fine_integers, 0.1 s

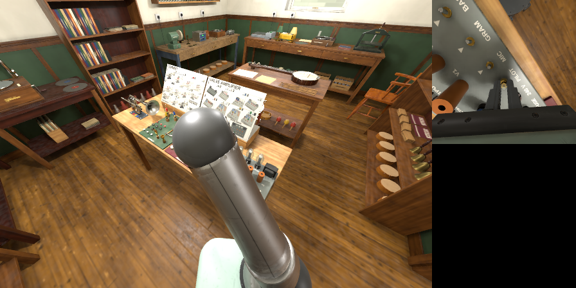R 437 143 80, 0 1 -100, -45 89 1, 11. Head 5 46. Camera 13 156 718, 70 6 -72, 8 -100 0
43682,14256,8047,-7183,30509,175,1061,794,7987

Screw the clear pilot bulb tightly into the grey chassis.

43747,14260,7998,-3462,31223,192,841,775,7989
